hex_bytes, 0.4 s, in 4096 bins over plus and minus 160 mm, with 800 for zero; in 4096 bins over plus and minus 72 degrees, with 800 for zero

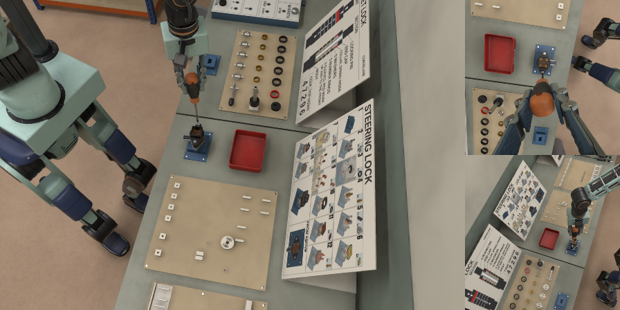R -103 706 601, 0 100 0, -97 0 -23, 31. Base. Camera 1768, 0 87 49, 100 0 0

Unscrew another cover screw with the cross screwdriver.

8A581E794803801CC3D7F800800800
